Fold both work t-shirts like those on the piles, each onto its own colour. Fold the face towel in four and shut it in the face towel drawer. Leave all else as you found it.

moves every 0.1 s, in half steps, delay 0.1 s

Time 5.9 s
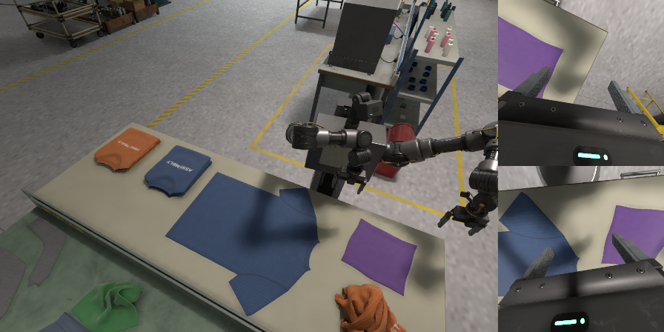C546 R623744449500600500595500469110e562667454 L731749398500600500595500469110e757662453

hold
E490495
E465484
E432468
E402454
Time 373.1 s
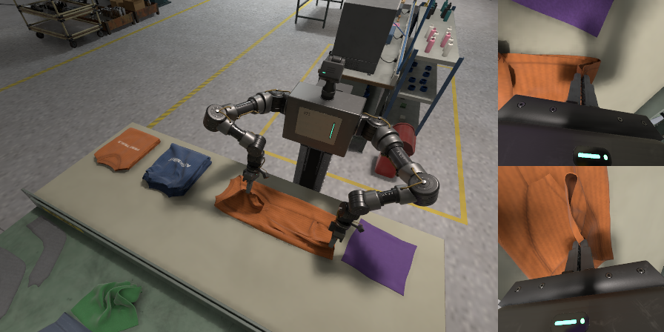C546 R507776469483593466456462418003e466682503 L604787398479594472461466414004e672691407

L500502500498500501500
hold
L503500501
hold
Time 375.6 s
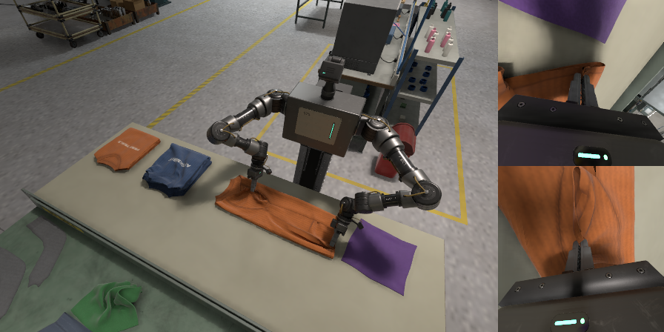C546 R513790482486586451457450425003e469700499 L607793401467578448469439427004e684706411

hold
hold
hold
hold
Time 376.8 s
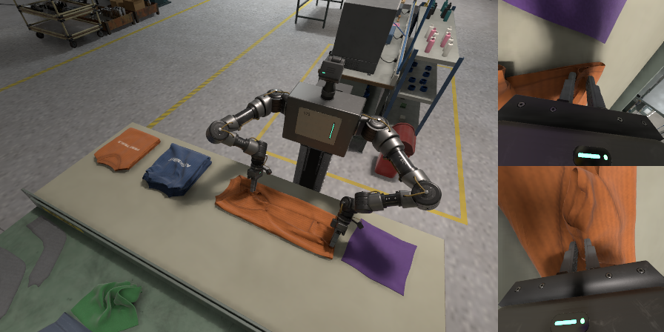C546 R513790483487587453456452424023e467700503 L608792402467579448470439427022e684706411

R501498502502500499500
hold
hold
R500500500
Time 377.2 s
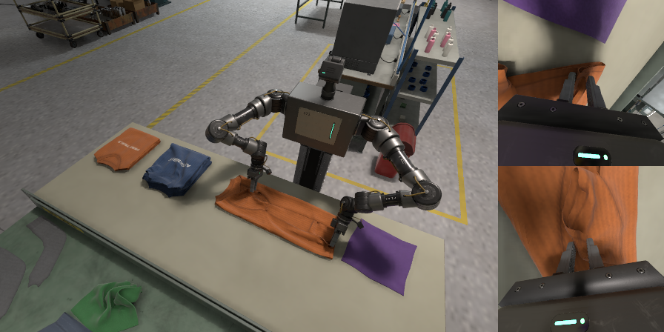C546 R513790483487588453456453423023e466700503 L608792402467579448470439427022e684705411

hold
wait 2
R503496505505498497504 L504494507500500500505
R505488511514498493505 L506486517502502499500
R506478517521498489500 L511476526507502496500e485464492
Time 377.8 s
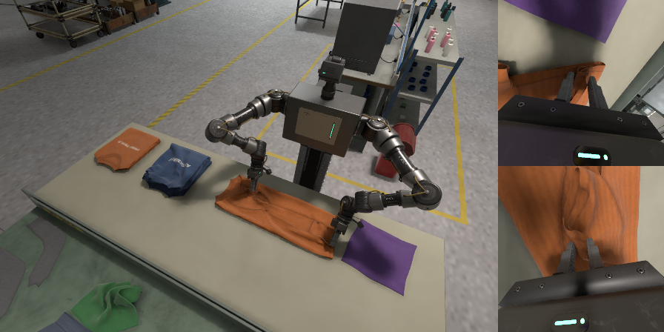C546 R513789484490591459456459420028e465698505 L609791404467579449469439427027e684705410

R507470519529500485503 L514468531511500495504e473452487
R507464514532500484500 L517464529514500493500
R509460509532502484503 L518464527519500488503
R510456502533504485500 L519462524524500486500
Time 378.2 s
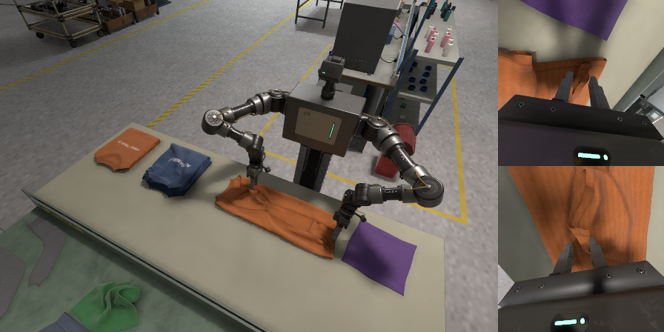C546 R515781487500598479452481414034e461688510 L612783410471586458466449421034e680695408

R508454498534506487500 L518460522526500485500
R506460495529508490500 L517466516525500487500
R504470495519506493500 L513474512520500490500
R503484496510504497500 L508486507511500495500
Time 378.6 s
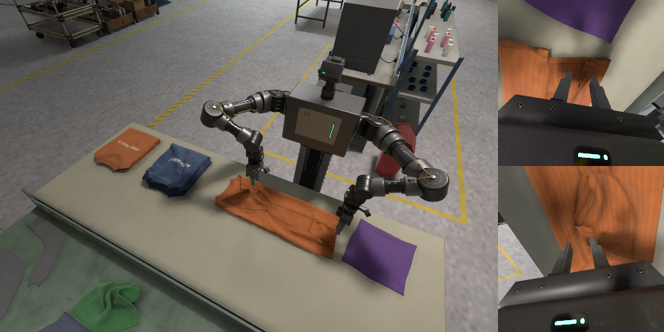C546 R516774486506600495448498415034e462678510 L615778413477593470462463415034e679684408

R500494500504502498504 L502494504505500497504
L500500500502500499500
hold
R500500500 L500500500500500500497
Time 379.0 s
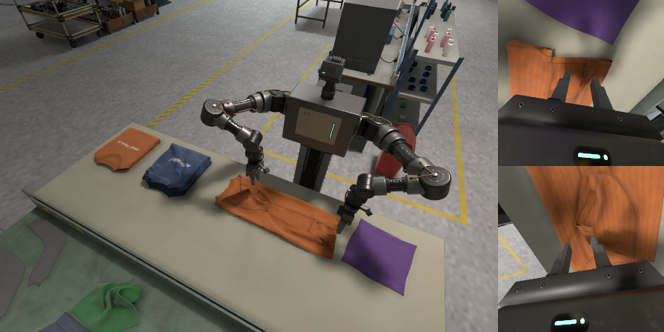C546 R516774486507600496447500415038e462678510 L615777413479594472462466414038e679683409

hold
hold
R501498493500506500500 L495498503498508496500
R502498486502514499503 L489496505497516495500
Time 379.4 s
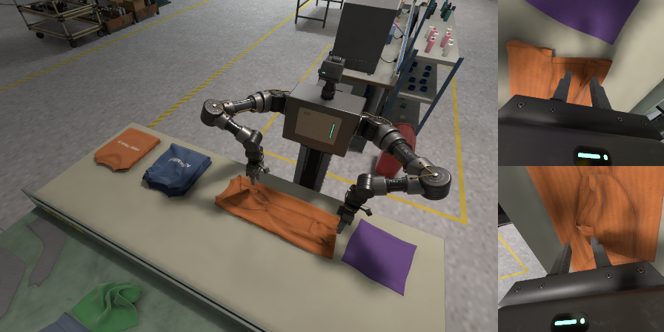C546 R516773485506600496445500417038e462678510 L614777413479594472459466416035e679683408

R503496476503526501500 L481492507497526490500
R504494469503534501500e518486478 L477490507496532488500
R505492462503536501500 L474490506496536488500
R503492462502538499503 L476492506496538488504e467484497
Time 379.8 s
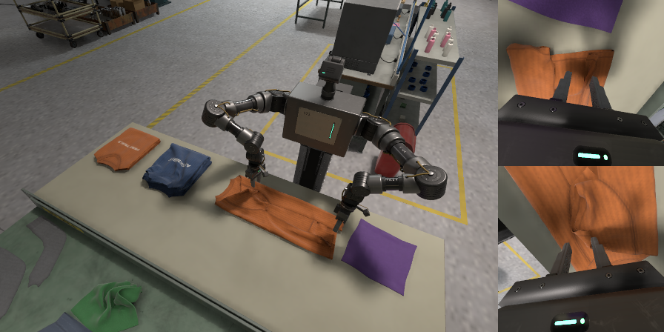C546 R517773479506600497429502429038e465676506 L610775415480595474441467426035e673681407

R503492462502538499503 L477492507496538488500
R502492463502538499496 L475490508496538488500
R502494461503538501500 L473490509496538488497
R503494462503538501500 L474490506496538488500
